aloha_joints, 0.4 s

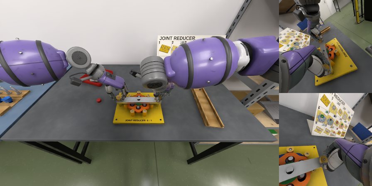R joints 131 28 -106 118 66 -101 132, 485 -97 80, 0 1 -100, 73 -68 0, 15, tips 13 32 124, 24 63 126, 6 60 124, -10 43 55. L joints 126 51 -102 105 114 -52 -39, 484 102 81, 0 1 -100, -12 99 1, 17, tips 16 -31 125, 24 -61 125, 6 -64 127, -10 -41 64. Torso joints 385. Base. Head 0 45. Camera 181 0 417, 71 0 -71, 0 -100 0
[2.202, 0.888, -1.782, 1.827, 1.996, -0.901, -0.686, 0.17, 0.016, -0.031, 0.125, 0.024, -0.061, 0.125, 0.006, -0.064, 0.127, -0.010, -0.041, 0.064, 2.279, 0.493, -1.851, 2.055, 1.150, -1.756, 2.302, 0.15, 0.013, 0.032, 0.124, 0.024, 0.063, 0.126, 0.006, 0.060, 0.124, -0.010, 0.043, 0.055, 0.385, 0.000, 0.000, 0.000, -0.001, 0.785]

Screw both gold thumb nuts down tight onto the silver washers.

[2.095, 0.629, -1.655, 1.424, 2.237, -1.473, -1.559, 0.02, 0.015, -0.034, 0.124, 0.024, -0.060, 0.126, 0.006, -0.059, 0.125, -0.010, -0.041, 0.064, 2.418, 0.238, -2.060, 1.669, 1.718, -1.772, 2.888, 0.01, 0.016, 0.035, 0.123, 0.023, 0.058, 0.125, 0.006, 0.060, 0.124, -0.010, 0.042, 0.058, 0.386, 0.000, 0.000, 0.000, 0.001, 0.784]
